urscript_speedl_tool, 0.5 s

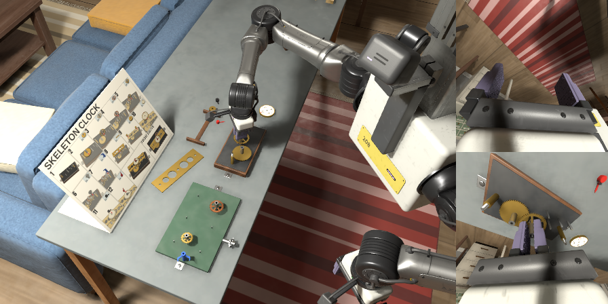R 45 1053 878, 0 100 0, -31 0 95, 11. L 269 860 289, 0 100 0, -36 0 93, 94. Base. Camera 1946, 0 80 60, 100 0 0

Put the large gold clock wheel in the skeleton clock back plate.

speedl(in_tool([0.001, 0.000, 0.053, 0.00, 0.00, 0.00]), a=5) # right
rq_move(236) # right
speedl(in_tool([0.000, 0.000, 0.000, 0.00, 0.00, 0.00]), a=5) # left
rq_move(0) # left
set_base([0.000, 0.000, 0.000])
